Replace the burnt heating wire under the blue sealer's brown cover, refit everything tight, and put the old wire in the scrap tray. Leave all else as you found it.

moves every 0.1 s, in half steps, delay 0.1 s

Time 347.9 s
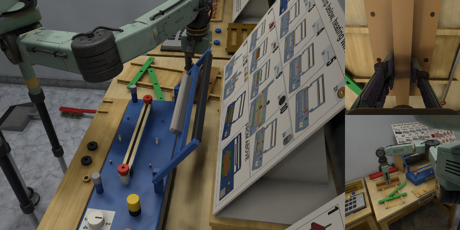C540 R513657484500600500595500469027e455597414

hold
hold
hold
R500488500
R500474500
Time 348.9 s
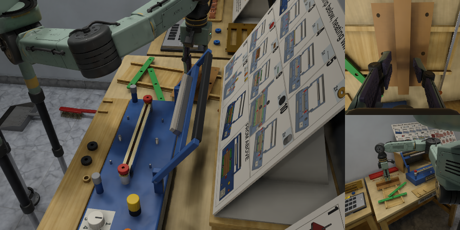C540 R512648483500600500594500466040e454594414

R492458492500528500500
R483462482500532500500
R475468474500532500500
R468474466500534500500e460474475
R463478461500536502500
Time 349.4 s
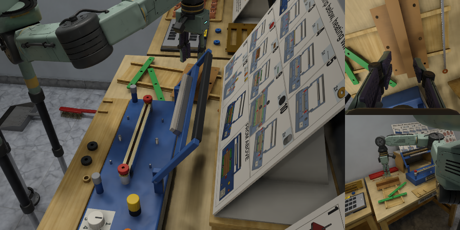C540 R509637480501600500582500443040e449587412

R462482459500536502500
R460484456500536500500
R460484458500536500500
R459482462502536502500e462508469
R462482461500538502500
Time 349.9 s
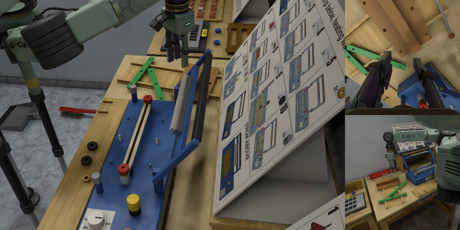C540 R498632469501600500558500418040e436582403

R462484457500538502500
R460482456500538502500
R460482456500536500500
R465486455500534500500
R470490452500536502500
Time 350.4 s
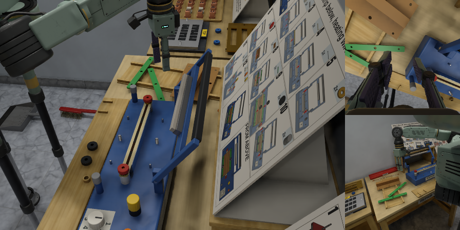C540 R487627457501600500525500403040e422581396

R476496450500534502500
R481500449500534502500e452494487
R484504451500532500500
R486504454500530500500
R485504458500528500500
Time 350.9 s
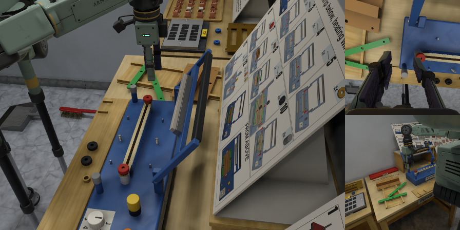C540 R481626444501600500492500400040e408580392

R486506462500528502500e464494496
R490514471500522502500
R495522476500518500500
R499528487
R498526498
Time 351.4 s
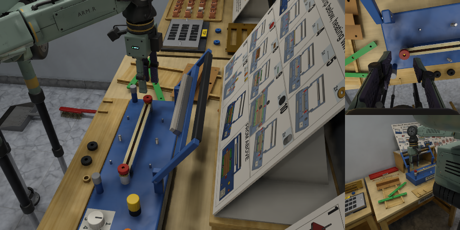C540 R478630434500600500470501405040e399580390

R500516500
hold
hold
hold
R500502500500500500493
R498508500
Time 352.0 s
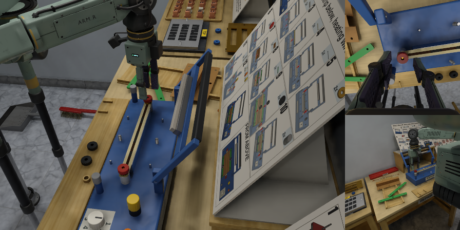C540 R478633434500600500469500405040e399582389

R498512500
R498512500
R500512500
R500512500
R500510500
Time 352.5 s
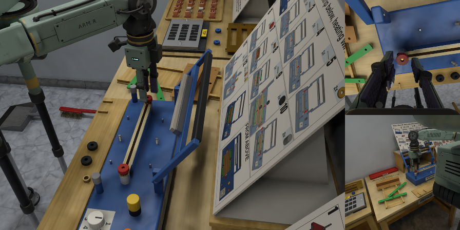C540 R477636434500600500469500405033e399583388

R500510500e502496502
R500512500
R500510500
R500506500
hold
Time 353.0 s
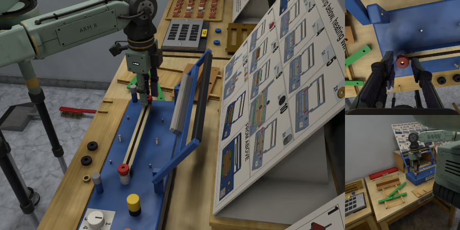C540 R477639434500600500469500405033e399584388

hold
R500500500498500502467
hold
R500500500500500500500
hold
